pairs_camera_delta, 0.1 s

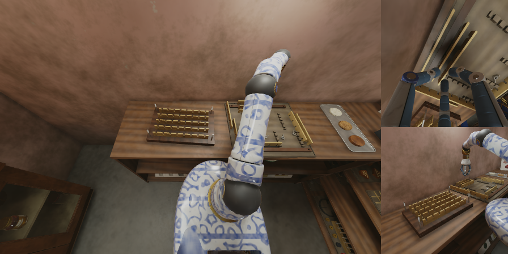R 421 -186 836, 0 54 84, 0 84 -54, 20, tips 0 -18 146, 16 9 146, -15 9 147. Base. Head 0 57. Camera 727, 0 -54 -84

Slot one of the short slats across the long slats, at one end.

position x=+1 y=+0 z=+0 rotation rx=+0.0 ry=-0.1 rz=+0.1 thumb thumb_x=+0 thumb_y=+1 thumb_z=+1 index index_x=+0 index_y=+0 index_z=+0 middle middle_x=+0 middle_y=+0 middle_z=+0 | base forward=+0 left=+8 turn_left=-0.1 | head pan=+0.1 tilt=+0.0
